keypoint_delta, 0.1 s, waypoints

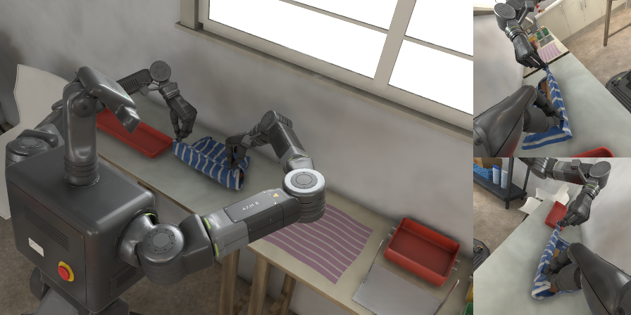R 48 876 1017, -11 99 -9, -75 -3 66, 0, tips 14 43 124, 23 49 125, 5 43 123, -10 43 56, -22 42 51. L -129 876 1148, -5 99 -13, -86 2 51, 0, tips 14 -40 125, 22 -49 125, 7 -45 125, -10 -43 56, -22 -42 51. Base. Camera 1757, 4 64 77, 100 -7 0

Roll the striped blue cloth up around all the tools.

R512496517495499494495499494t504520491i497489496m500495496r500500500l500500500 L513497518495498492495498492t504476491i498511496m498508495r500500500l501500500 B500500499
